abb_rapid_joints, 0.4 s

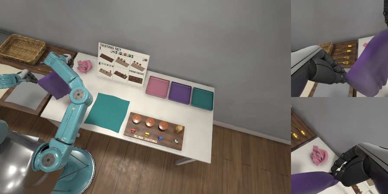R joints 105 11 -93 68 67 -73 61, 630 -35 1127, 1 0 -100, 100 1 1, 0, tips 16 44 122, 26 53 125, 4 52 123. L joints 81 32 -62 124 47 -115 106, 470 121 1127, 13 -22 -97, -86 -51 0, 0, tips 12 -42 125, 22 -47 125, 4 -49 126. Torso joints 354. Base. Camera 36 -581 2051, 46 0 -89, 18 -98 10
T_ROB_R: MoveAbsJ [105.1,10.9,-92.9,68.2,67.2,-72.9,60.8], vmax, fine, tool0;
T_ROB_R: g_MoveTo 0.0;
T_ROB_R: Set_thumb [15.7,43.8,122.2];
T_ROB_R: Set_index [25.7,52.9,124.7];
T_ROB_R: Set_middle [3.8,52.4,123.3];
T_ROB_L: MoveAbsJ [80.6,31.8,-61.7,124.4,47.3,-115.2,106.3], vmax, fine, tool0;
T_ROB_L: g_MoveTo 0.0;
T_ROB_L: Set_thumb [12.0,-42.4,125.3];
T_ROB_L: Set_index [21.7,-47.3,124.7];
T_ROB_L: Set_middle [3.8,-48.5,126.0];
Set_torso [354.5];
Set_base [0.0,0.0,0.0];

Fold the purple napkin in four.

T_ROB_R: Set_thumb [18.2,64.0,112.3];
T_ROB_R: Set_index [20.0,38.7,118.2];
T_ROB_R: Set_middle [4.3,47.5,120.9];
T_ROB_L: MoveAbsJ [80.6,31.5,-61.8,124.3,47.2,-115.3,106.4], vmax, fine, tool0;
T_ROB_L: Set_thumb [18.8,-74.1,111.3];
T_ROB_L: Set_index [18.4,-29.3,116.1];
T_ROB_L: Set_middle [4.9,-36.7,119.5];
Set_base [0.0,-0.2,0.0];
